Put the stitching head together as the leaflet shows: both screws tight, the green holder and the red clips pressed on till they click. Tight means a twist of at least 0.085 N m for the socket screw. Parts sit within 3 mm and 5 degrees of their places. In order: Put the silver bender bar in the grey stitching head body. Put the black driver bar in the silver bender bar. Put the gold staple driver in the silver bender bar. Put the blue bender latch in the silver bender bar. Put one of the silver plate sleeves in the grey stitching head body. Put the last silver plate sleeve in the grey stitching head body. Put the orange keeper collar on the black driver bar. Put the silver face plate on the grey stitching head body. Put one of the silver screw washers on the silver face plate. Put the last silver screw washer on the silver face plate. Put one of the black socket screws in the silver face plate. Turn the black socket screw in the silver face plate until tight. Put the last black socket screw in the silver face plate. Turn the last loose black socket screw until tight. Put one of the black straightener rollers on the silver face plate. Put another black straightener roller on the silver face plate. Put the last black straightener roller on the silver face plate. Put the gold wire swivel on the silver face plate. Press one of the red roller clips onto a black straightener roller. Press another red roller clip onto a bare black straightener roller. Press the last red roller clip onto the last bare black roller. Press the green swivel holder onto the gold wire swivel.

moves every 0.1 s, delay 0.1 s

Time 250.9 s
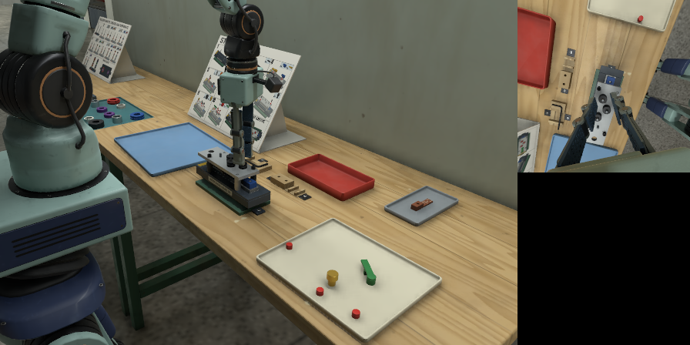C526 R493600474500600500463500407040e445465440

R523498457500502500500
R525500454500502500500
R525501453499502500500
R525500453499503500500
R525499454
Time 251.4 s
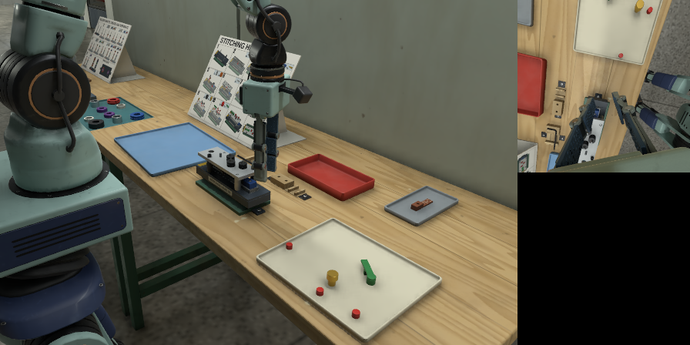C526 R506599450500600500459500409040e451464432

R527499454500502500500
R527500455499503500500
R526502455499503500500
R524504455499503499500
R523508455
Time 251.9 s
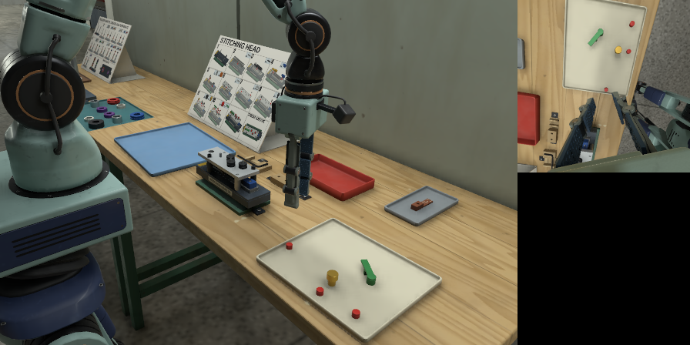C526 R519599427499600500455500411040e459466427

R523514457500502499500
R521521462500502500500
R517526470
R511527481499501499500
R506524491
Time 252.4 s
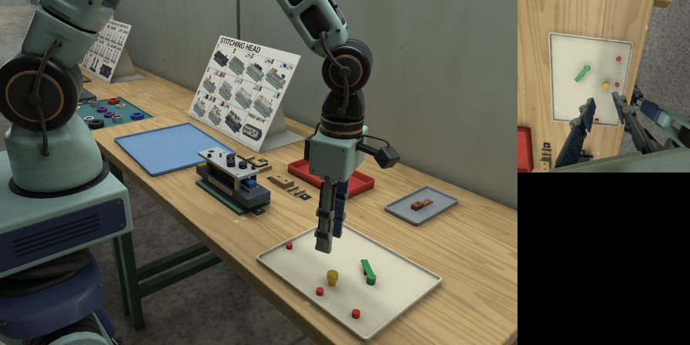C526 R532610404499600500452500412040e476476420

R502517498
R500510500
R500504500
hold
hold
